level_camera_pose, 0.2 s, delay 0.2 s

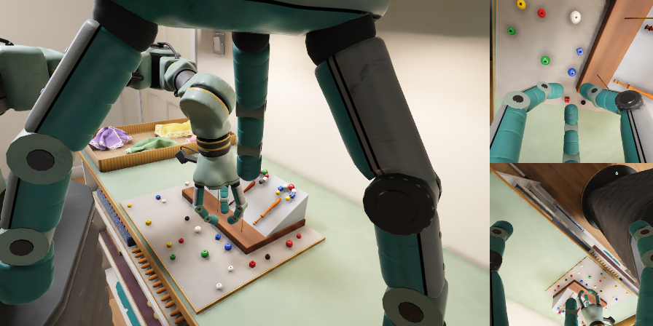R -3 88 115, 0 100 0, -79 0 62, 142, tips 0 -82 147, 71 41 147, -71 41 147. L -22 340 498, 13 99 9, 5 -10 99, 23, tips 0 20 147, 17 -10 147, -17 -10 147. Base. Camera 448, 3 41 91, 100 -7 0
R499522279500600500421500562142t500500500i500500500m500500500 L495585374513599509505490599023t500500500i500500500m500500500 B500500500

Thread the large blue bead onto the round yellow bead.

L496594375513599511489490599024
